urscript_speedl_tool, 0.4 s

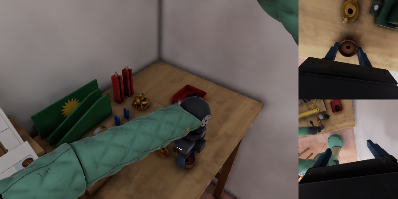R 398 -13 722, 0 100 0, 64 0 77, 110. L 115 637 458, 0 100 1, 65 0 76, 57. Camera 668, -1 64 77, 100 2 0

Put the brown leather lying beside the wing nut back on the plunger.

speedl(in_tool([-0.001, 0.000, 0.000, 0.00, 0.00, 0.00]), a=5) # right
rq_move(0) # right
speedl(in_tool([-0.001, 0.000, -0.214, 0.00, 0.00, 0.00]), a=5) # left
rq_move(146) # left
